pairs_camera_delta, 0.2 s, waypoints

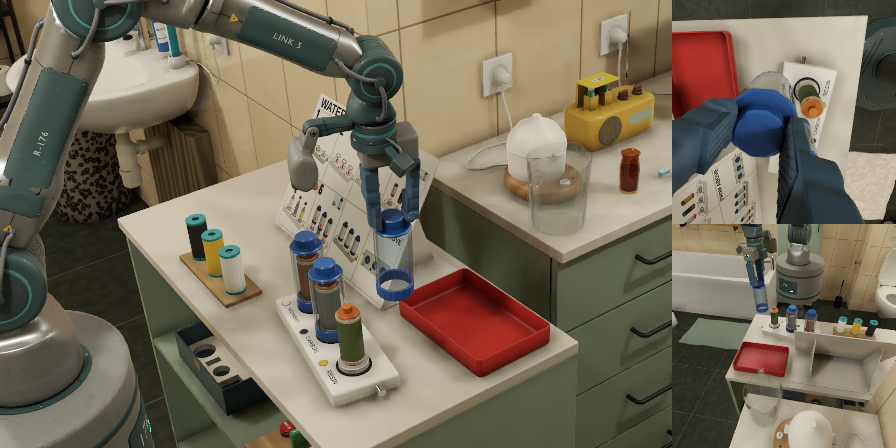R 66 -8 1474, 7 82 57, -97 19 -15, 37. Base. Camera 1838, -10 -86 -50

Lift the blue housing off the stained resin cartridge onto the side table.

position x=+23 y=+16 z=+28 rotation rx=-4.3 ry=+1.1 rz=-1.0 grip=-10 | base forward=+0 left=+0 turn_left=+0.0
